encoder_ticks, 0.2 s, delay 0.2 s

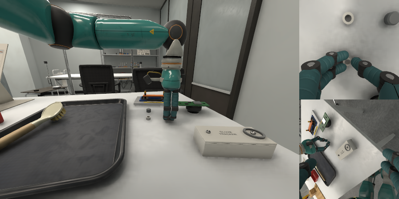R joints 155 116 -119 124 -53 59 -41, 436 -257 960, 23 60 -77, -27 -72 -64, 109, tips 0 -64 145, 12 63 146, -12 62 147. L joints 101 52 -69 100 -97 89 89, 512 105 768, -1 1 -100, 94 33 -1, 5, tips 0 12 145, 12 -9 147, -12 -12 147. Torso joints 357. Base. Head 22 17. Camera 178 36 923, 88 36 -29, 38 -92 0
3812,3369,695,3456,1446,2714,1587,109,0,-64,145,12,63,146,-12,62,147,3193,2641,1260,3184,948,3060,3060,5,0,12,145,12,-9,147,-12,-12,147,357,0,0,2048,2303,2243

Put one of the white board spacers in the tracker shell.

3812,3369,695,3456,1446,2714,1587,110,0,-64,145,12,63,147,-12,62,147,3197,2643,1263,3184,953,3064,3059,0,0,6,143,12,-5,145,-12,-8,146,357,0,0,2048,2304,2242
